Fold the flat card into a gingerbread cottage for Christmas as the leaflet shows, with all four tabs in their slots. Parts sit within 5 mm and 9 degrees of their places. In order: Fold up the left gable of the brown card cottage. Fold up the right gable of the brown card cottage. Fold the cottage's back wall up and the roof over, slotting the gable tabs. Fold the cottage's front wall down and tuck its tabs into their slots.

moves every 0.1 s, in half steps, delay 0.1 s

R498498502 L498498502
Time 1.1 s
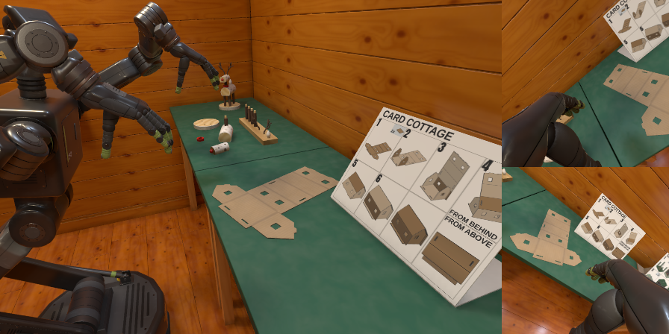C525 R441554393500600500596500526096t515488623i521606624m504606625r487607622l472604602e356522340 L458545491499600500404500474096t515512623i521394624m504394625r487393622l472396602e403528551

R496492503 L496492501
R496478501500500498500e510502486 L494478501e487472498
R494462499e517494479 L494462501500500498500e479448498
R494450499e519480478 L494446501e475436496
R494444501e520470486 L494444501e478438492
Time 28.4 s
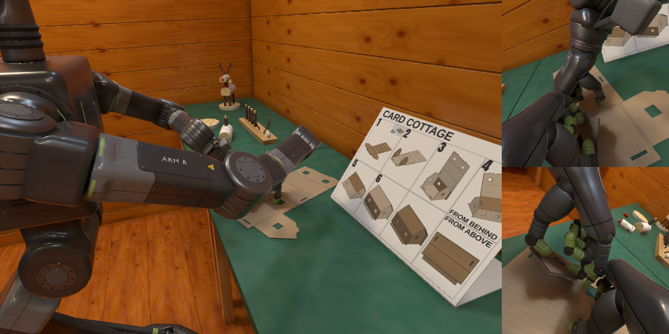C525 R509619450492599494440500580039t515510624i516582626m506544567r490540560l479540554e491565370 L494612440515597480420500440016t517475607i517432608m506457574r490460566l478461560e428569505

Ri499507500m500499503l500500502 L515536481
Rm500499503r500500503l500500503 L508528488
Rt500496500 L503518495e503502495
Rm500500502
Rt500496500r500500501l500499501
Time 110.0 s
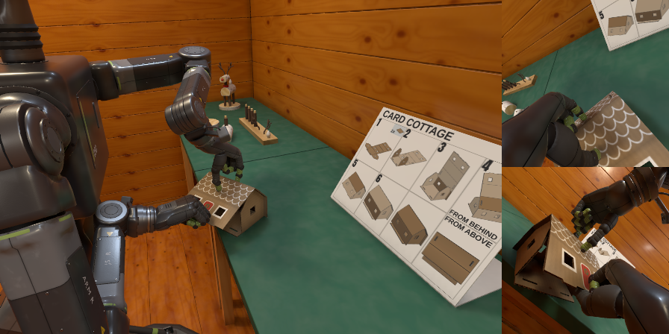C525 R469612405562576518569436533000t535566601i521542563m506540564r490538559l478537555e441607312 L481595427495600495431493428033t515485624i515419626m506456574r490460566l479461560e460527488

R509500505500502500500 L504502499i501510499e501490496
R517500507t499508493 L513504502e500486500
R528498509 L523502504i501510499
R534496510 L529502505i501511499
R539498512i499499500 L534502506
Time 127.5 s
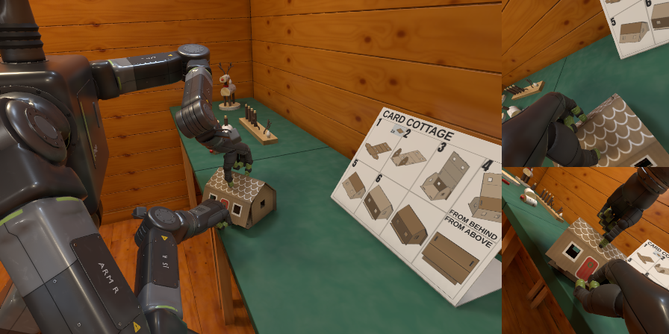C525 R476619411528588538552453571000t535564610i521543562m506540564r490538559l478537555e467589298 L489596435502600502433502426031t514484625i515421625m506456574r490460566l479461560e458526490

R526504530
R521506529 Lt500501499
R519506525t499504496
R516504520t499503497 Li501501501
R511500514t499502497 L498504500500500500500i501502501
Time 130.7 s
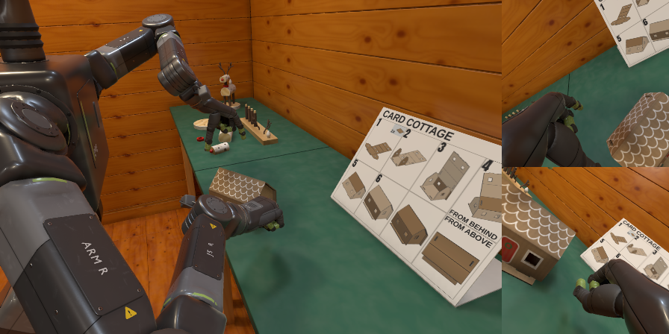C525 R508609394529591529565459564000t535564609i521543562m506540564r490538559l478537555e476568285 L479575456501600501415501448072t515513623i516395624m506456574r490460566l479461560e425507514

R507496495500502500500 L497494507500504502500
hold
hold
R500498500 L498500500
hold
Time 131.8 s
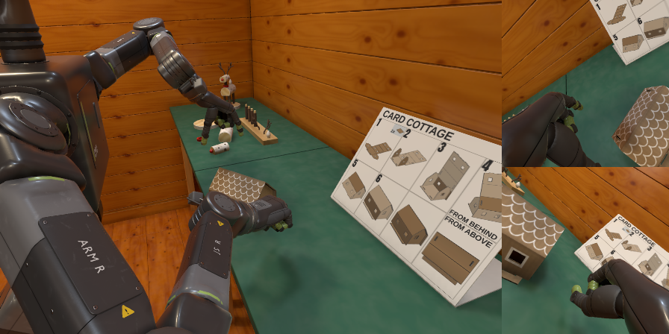C525 R510608393530591528566459563000t534546620i519534585m506538580r490534567l478535558e476567285 L478574457499600500413499451072t515513623i516395624m506456574r490460566l479461560e423507515

Rt488465498i500553509m499554519r498562532l494568533
Rt490480496i498524496l495559505
Rt494489497i498510497m500513499r500515499l498526495
Rt497494498r500510499l499509495
Rr500508499l499504498
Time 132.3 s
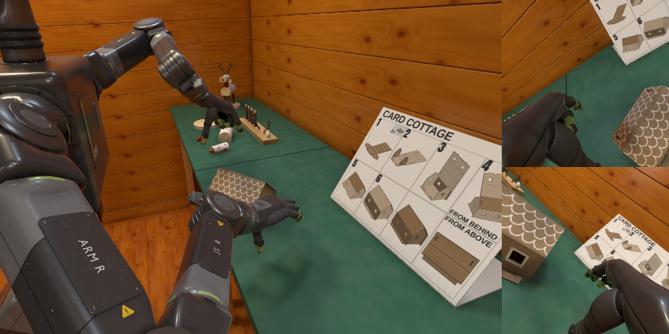C525 R510608393530591528566459563096t516490624i521602625m504604626r487599623l472601604e476567285 L478574457499600500413499451072t515513623i516395624m506456574r490460566l479461560e423507515

Rm500501500
Rl501500500
Rl501500500
hold
Rl499501499
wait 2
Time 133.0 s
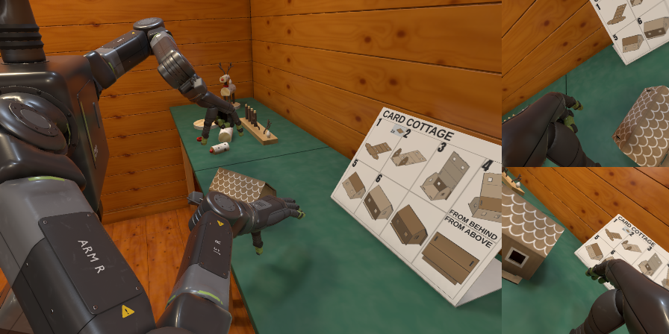C525 R510608393530591528566459563096t515487623i521605625m504607625r487606622l472604602e476567285 L478574457499600500413499451072t515513623i516395624m506456574r490460566l479461560e423507515

hold
hold
hold
hold
hold
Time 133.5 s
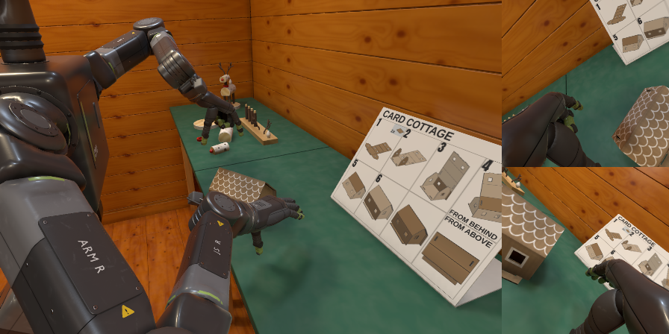C525 R510608393530591528566459563096t515488623i521605625m504607625r487606622l472601604e476567285 L478574457499600500413499451072t515513623i516395624m506456574r490460566l479461560e423507515

hold
hold
hold
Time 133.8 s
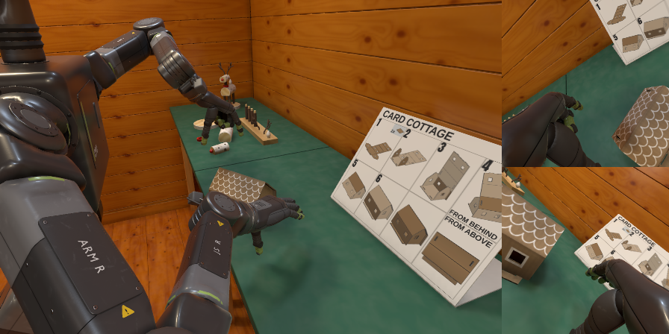C525 R510608393530591528566459563096t515488623i521605625m504607625r487606622l472601604e476567285 L478574457499600500413499451072t515513623i516395624m506456574r490460566l479461560e423507515

hold
hold
hold
hold
hold
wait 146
done
